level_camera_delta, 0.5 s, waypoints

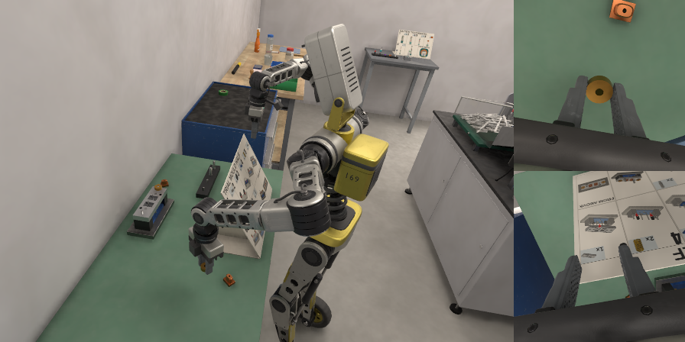R 49 607 1201, 0 100 0, -14 0 -99, 44. L -77 793 674, 0 100 0, 64 0 -77, 28. Base. Camera 910, 5 55 83, 100 -9 0

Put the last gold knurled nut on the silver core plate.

R500500500 L356483640500432500490 B500500500
